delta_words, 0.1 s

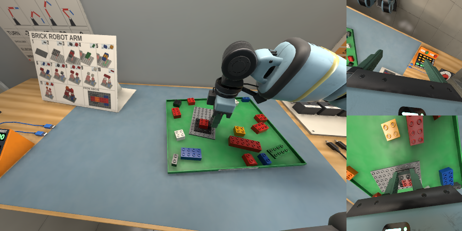R 151 310 282, 0 100 0, -25 0 -97, 30. L -364 44 57, 0 100 0, -100 0 -9, 110. Base. Head -5 45. Camera 363, 0 71 70, 100 0 0

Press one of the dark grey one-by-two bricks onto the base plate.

R down 2 tipaway 0 close 29 B500500500
